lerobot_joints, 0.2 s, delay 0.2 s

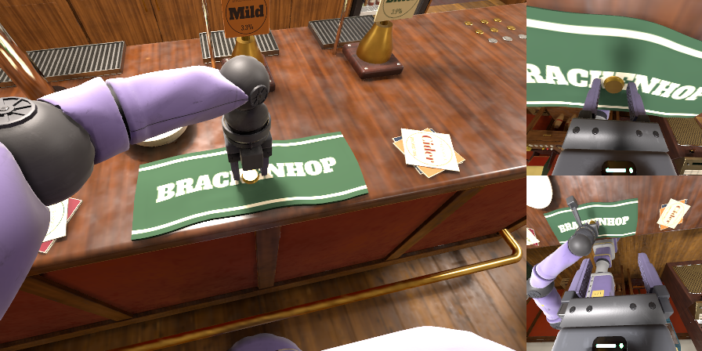R joints 129 14 -107 33 115 -115 19, 428 -157 335, 0 0 -100, 0 -100 0, 68. L joints 86 -1 -100 63 89 -79 65, 387 -53 20, -2 0 -100, 0 -100 0, 38. Torso joints 455. Camera 104 -17 407, 56 -12 -82, -21 -98 0
{"right_j1.pos": 128.6, "right_j2.pos": 14.2, "right_j3.pos": -106.8, "right_j4.pos": 32.7, "right_j5.pos": 115.3, "right_j6.pos": -115.2, "right_j7.pos": 19.0, "right_grip.pos": 100, "left_j1.pos": 86.0, "left_j2.pos": -1.0, "left_j3.pos": -99.7, "left_j4.pos": 63.1, "left_j5.pos": 88.9, "left_j6.pos": -78.8, "left_j7.pos": 64.7, "left_grip.pos": 56, "t1.pos": 455.0}

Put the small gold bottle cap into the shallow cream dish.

{"right_j1.pos": 128.6, "right_j2.pos": 14.2, "right_j3.pos": -106.8, "right_j4.pos": 32.6, "right_j5.pos": 115.3, "right_j6.pos": -115.2, "right_j7.pos": 18.9, "right_grip.pos": 100, "left_j1.pos": 85.7, "left_j2.pos": -0.9, "left_j3.pos": -99.8, "left_j4.pos": 63.1, "left_j5.pos": 88.6, "left_j6.pos": -78.4, "left_j7.pos": 64.6, "left_grip.pos": 56, "t1.pos": 455.0}
